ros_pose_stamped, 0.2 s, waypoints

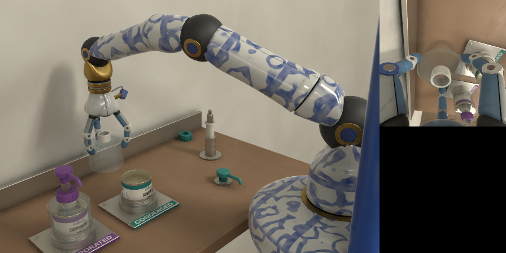R 654 182 129, 1 1 -100, -96 27 0, 87, tips 0 -55 147, 43 23 147, -44 24 146. Base. Camera -289 762 615, 67 -64 -38, -70 -72 -3
pose: {position: {x: 0.6536, y: 0.1820, z: 0.1287}, orientation: {x: -0.604, y: 0.797, z: 0.003, w: 0.006}}
gripper: {position: 0.0866}
thumb: {thumb_x: 0.0000, thumb_y: -0.0550, thumb_z: 0.1466}
index: {index_x: 0.0432, index_y: 0.0234, index_z: 0.1465}
middle: {middle_x: -0.0437, middle_y: 0.0239, middle_z: 0.1464}
base: {forward: 0.0000, left: 0.0000, turn_left: 0.000}

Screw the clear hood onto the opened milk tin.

pose: {position: {x: 0.6110, y: 0.1861, z: 0.1629}, orientation: {x: -0.632, y: 0.775, z: 0.002, w: 0.001}}
gripper: {position: 0.0716}
thumb: {thumb_x: 0.0000, thumb_y: -0.0365, thumb_z: 0.1445}
index: {index_x: 0.0152, index_y: 0.0099, index_z: 0.1395}
middle: {middle_x: -0.0153, middle_y: 0.0099, middle_z: 0.1394}
